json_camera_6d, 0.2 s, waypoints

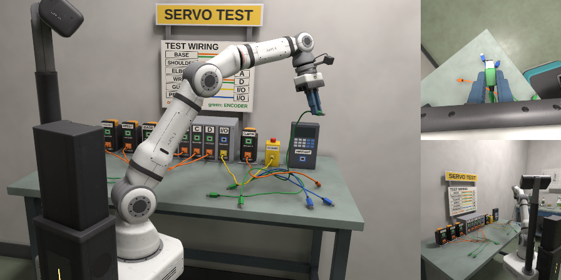R 351 -98 1182, 24 97 1, -68 18 -71, 16. Base. Camera 557, 2 -96 -27
{"arm": {"position": [0.351, -0.098, 1.182], "rotation": [0.687, -0.165, -0.708, -0.684, 0.180, -0.707], "gripper": 0.016}, "base": [0.000, 0.000, 0.000]}

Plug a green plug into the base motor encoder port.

{"arm": {"position": [0.358, -0.163, 1.178], "rotation": [0.854, -0.235, -0.463, -0.410, 0.242, -0.879], "gripper": 0.000}, "base": [0.000, 0.000, 0.000]}
